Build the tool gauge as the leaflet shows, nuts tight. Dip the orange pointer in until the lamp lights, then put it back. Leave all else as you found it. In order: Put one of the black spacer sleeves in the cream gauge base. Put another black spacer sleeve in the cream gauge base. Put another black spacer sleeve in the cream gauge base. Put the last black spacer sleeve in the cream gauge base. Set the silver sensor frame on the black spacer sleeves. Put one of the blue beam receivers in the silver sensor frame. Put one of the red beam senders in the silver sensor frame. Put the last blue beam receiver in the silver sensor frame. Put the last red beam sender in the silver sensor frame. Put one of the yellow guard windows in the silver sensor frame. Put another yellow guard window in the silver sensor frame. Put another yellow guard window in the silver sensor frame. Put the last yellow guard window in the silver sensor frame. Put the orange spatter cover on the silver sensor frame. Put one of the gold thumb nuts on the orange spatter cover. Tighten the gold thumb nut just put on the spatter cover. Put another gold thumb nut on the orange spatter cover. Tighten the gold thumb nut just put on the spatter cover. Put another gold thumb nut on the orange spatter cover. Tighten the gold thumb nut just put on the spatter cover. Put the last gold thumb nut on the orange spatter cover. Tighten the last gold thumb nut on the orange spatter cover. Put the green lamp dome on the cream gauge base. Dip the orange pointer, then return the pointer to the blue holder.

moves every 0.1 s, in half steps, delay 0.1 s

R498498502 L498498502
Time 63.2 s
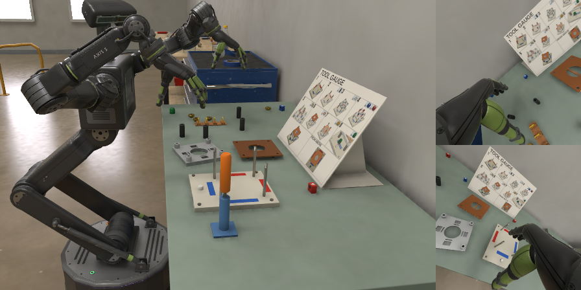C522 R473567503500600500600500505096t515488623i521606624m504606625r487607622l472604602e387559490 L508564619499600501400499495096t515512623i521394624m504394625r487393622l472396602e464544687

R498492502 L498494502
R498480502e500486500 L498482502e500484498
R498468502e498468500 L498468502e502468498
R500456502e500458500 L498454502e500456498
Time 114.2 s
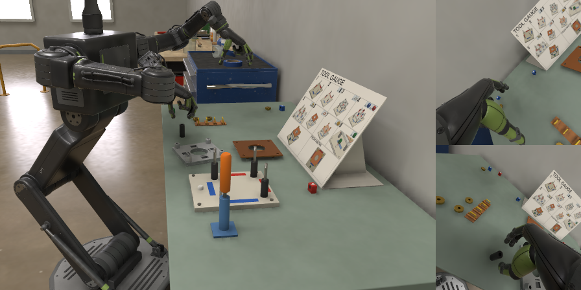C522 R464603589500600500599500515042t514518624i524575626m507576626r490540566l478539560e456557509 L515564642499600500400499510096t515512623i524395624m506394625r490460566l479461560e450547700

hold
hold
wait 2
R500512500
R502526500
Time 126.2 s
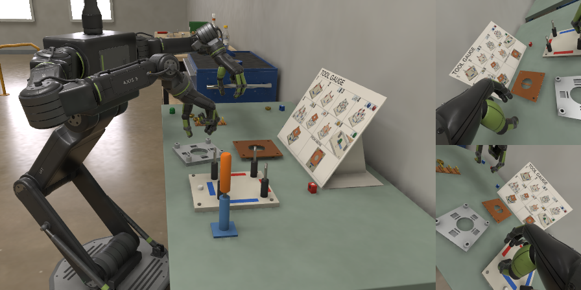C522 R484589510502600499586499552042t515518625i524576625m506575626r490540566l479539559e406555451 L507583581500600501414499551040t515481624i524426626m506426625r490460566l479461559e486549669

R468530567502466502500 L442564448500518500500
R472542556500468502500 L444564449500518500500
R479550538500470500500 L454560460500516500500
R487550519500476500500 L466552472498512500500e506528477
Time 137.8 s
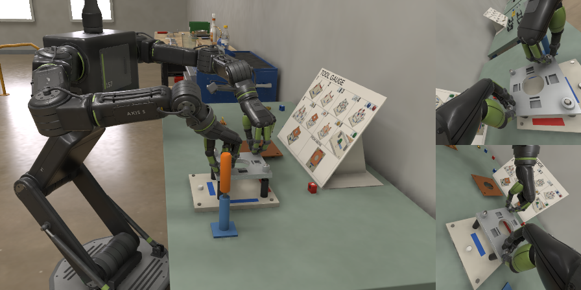C522 R500599467503600497579499561007t515535624i524557625m505558625r490543556l478542551e408559452 L525600500503600498446503584007t515467624i524446626m505444625r490457556l478458551e491554596

R496506503t500521492i497488495 L496506503
R496506503 L498506502
R496504503 L499504504
hold
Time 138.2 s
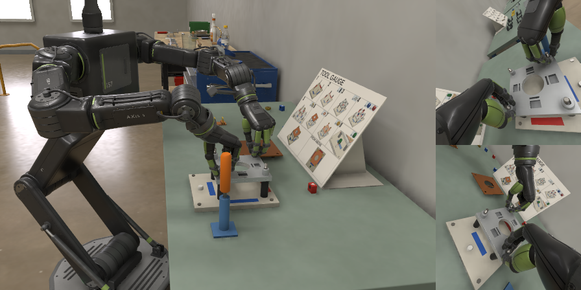C522 R500601467503600497579499561007t515535624i524557625m505558625r490543556l478542551e408560452 L525602500503600498446503584007t515467624i524446626m505444625r490457556l478458551e490555596

hold
hold
hold
hold
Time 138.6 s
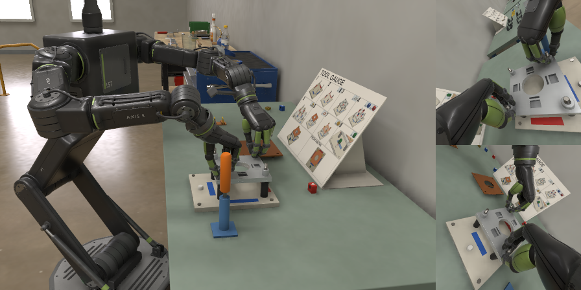C522 R500601467503600497579499561007t515536624i524558625m505558625r490543556l478542551e408561452 L525603500504600498446503584007t515466624i524446626m505443625r490457556l478458551e490555596

R498496502 L498498502
hold
hold
hold
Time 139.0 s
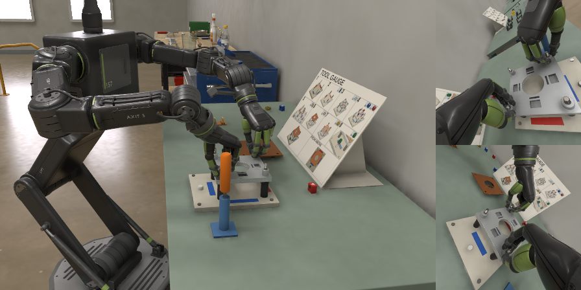C522 R500601467503600497579499561007t515536624i524558625m505558625r490543556l478542551e408560452 L525603500503600498446503584007t515466624i524446626m505443625r490457556l478458551e490555596

hold
hold
hold
hold
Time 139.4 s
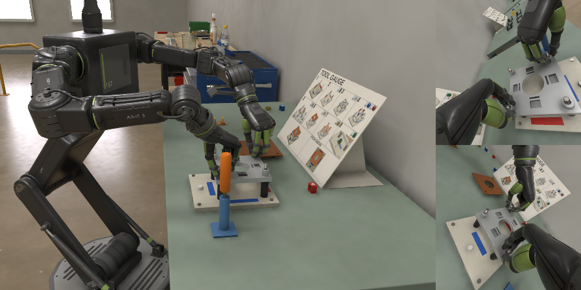C522 R500601467503600497579499561007t515536624i524558625m505558625r490543556l478542551e408560452 L525603500504600498446503584007t515466624i524446626m505444625r490457556l478458551e490555596

Rt500515495i498491497m501493497 L498500502t502484495i498508497m500507497
Rt500504499i499497499m500498499 Lt501495499i499502499m500502499
Rt500499500i500501500m500501500 Lt500501500i500499500m500499500
R498498502t500497500i500503500m499503500 Lt500503500i500496500m500497500
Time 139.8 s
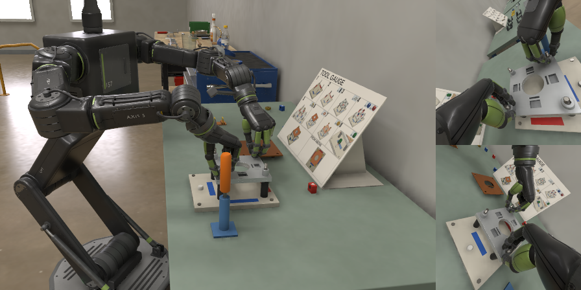C522 R500601467503600497579499561008t515535624i523558625m505559625r490543556l478542551e408560452 L525603500504600498446503584007t515467624i524445626m505443625r490457556l478458551e490555596

Rt500495500i500505500m500505500r500500501 Lt500505500i500494500m500495500
Rt500484500i501516500m500517500r500497503l500499501 Lt500517499i501482499m500483499r500501502l500501501
Rt500486500i500516500m501515500r500498506l501498505 Lt500514500i499482500m501484500r500502506l501502505
Rt500490500i500510500m501510500r500499504l500498504 Lt500508500i499487500m501489500r500502504l500502504
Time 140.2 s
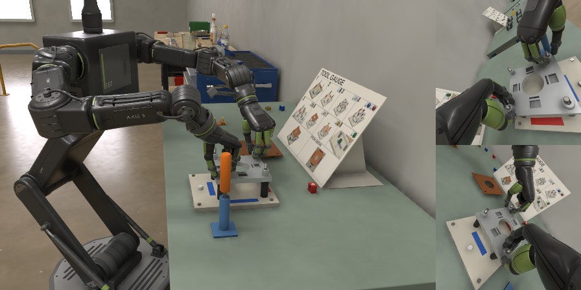C522 R500601467503600497579499561016t515531624i524562625m505563626r490542556l478542551e408560452 L525603500504600498446503584016t515471625i524441626m505439625r490457556l478458551e490555596

Rt500497500m501502500r500500503l501498506 Li499496500m501497500r500502506
Ri500499500m501499500r500500502 Lt500498500m501500500r500501505l501502503
R498492502r500500502l501499504 L499492504
R498476502r500500502 L498470502
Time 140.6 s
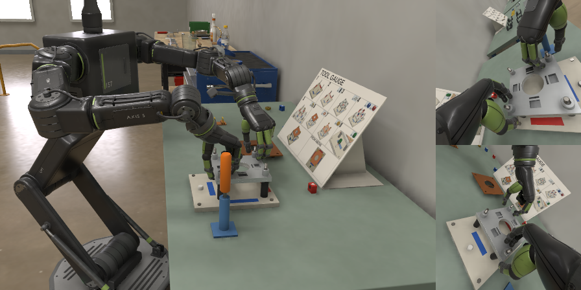C522 R500601467503600497579499561041t515519624i524575625m506575626r490540562l479539557e408560452 L525603500504600498446503584041t515482624i524426625m506426625r490460563l478461555e490555596

R494456503500502500500r500500502 L500450510r500500501l500500501
R489442504500514500500r500500502 L508452541500492500500r500500501l500499501
R480438504500524500500r500500502 L518466578500484500500
R470444501500532500500 L523480602500478500500l500499501
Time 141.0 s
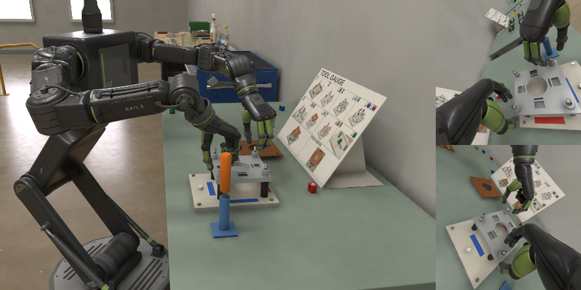C522 R499594467503600497582499558041t515519624i524575625m506575626r490540565l479539559e407558451 L526595503504600499444503583040t515481624i524426625m506426625r490460566l479462558e492552599

R459452499500536500500 L524492609500476502500e520494590
R453458496502538502500 L526500607500476502500l500500501e514492587
R450462495502538502500 L527502605500476500500l500500501
R449466497502538502500 L525504605500476502500
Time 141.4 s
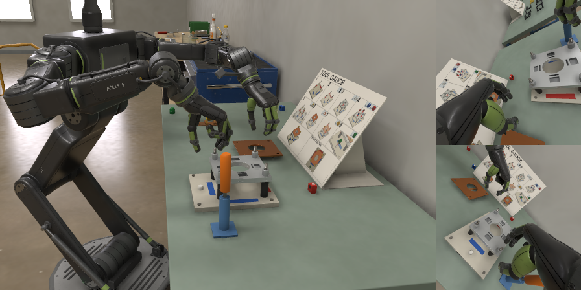C522 R491583467502600497594499534041t515519624i524575625m506575626r490540566l479539560e397553448 L532593526504600499431504572040t515481624i524426625m506426625r490460566l479461559e497550620

R447464500502538500500 L524504607500476502500
R445464500500536500500 L522504608500476502500
R445464500500536502500 L524504607502476502500e489496575
R447466501502538502500e465484498 L525506605502476502500
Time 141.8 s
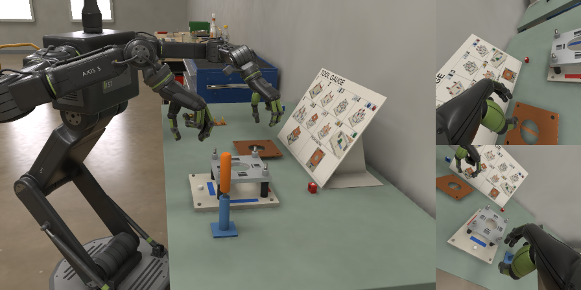C522 R480576466501600498600499506041t515519624i524575625m506575626r490540566l479539560e386550446 L538594549503600499418503558040t515481624i524426625m506426625r490460566l479461560e497552639

R449468501502538502500e465482498 L527506605500476502500
R449468499502536502500 L529506604500476500500
R451470499500534502500 L528508607500476500500
R457472500500530500500 L528502607500476502500
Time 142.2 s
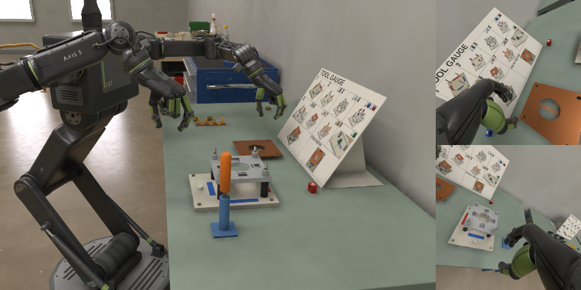C522 R469569466500600499598499478041t515519624i524575625m506575626r490540566l479539560e378547446 L544596572503600500409502542040t515481624i524426625m506426625r490460566l479461560e493551655

R465476500500526500500 L526500609500478502500
R473482499500520502500 L526502611500476500500
R482488499500512502500 L526504611500476500500
R490494502 L526506611502476502500e470496546
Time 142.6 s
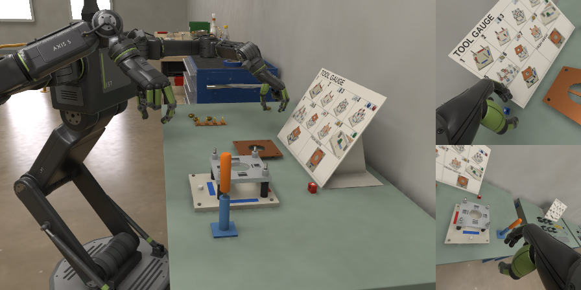C522 R461564466500600499591499459041t515519624i524575625m506575626r490540566l479539560e374545446 L550597595502600500403502525040t515481624i524426625m506426625r490460566l479461560e486552668

L526506609502476502500e469496542
R498498500500500500500 L526504609500476500500e470500538
R498498500 L528502609500476500500e472500534
L528502609500476500500e476500527
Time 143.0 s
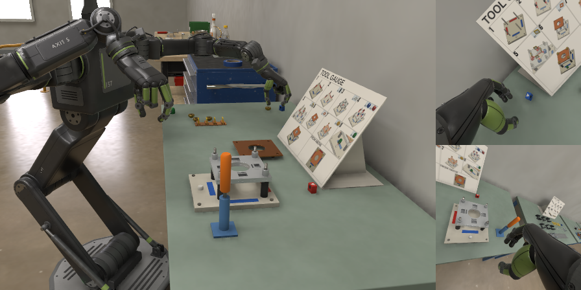C522 R460563466500600499590500457041t515519624i524575625m506575626r490540566l479539560e374545446 L557599619501600501400501507040t515481624i524426625m506426625r490460566l479461560e479552678

L530502606500476500500e483498519
L530504608500476500500e483498517
L528504609500476500500e490496512
L526506607500476500500
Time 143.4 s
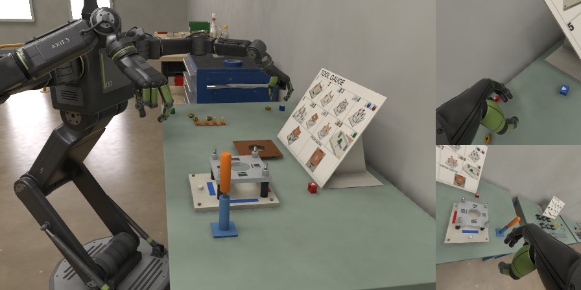C522 R460563466500600499590500457041t515519624i524575625m506575626r490540566l479539560e374545446 L564600643500600501401500488040t515481624i524426625m506426625r490460566l479461560e475552683

L525508603500476500500
L527512605500476500500
L527514603500476500500
L522514587502480500500
